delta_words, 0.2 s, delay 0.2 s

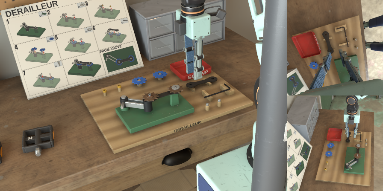R 99 582 1042, 0 100 1, 40 1 -92, 33. Base. Camera 1555, -5 53 84, 100 9 0

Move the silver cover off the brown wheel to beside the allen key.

R left 36 up 26 near 49 tipaway 0 B500500500
